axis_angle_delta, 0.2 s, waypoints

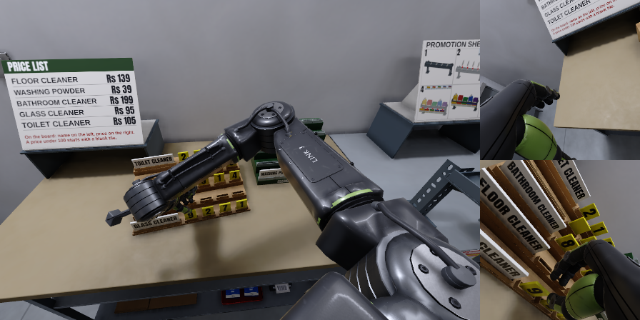R 478 -133 87, -7 -34 -94, 93 -36 6, 16, tips 15 31 125, 24 63 126, 6 63 126, -10 40 66, -21 39 59. L 450 277 335, 0 0 -100, -100 0 0, 96, tips 15 12 123, 21 -106 124, 4 -106 125, -13 -107 122, -28 -104 102. Base. Head -36 40. Camera 92 -48 571, 62 -45 -64, -59 -81 0

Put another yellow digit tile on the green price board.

right position: 0.0 0.2 -0.1; rotation: 0.72 -0.61 0.33 0.2; gripper: 1.6; thumb: 0.0 0.1 0.0; index: 0.0 0.0 0.0; middle: 0.0 0.0 0.0; ring: 0.0 0.1 -0.1; little: 0.0 0.0 0.0
left position: 0.0 -0.1 0.1; rotation: 0.84 -0.55 0.01 0.1
base: 0.0 0.0 0.0
head: 0.3 0.0
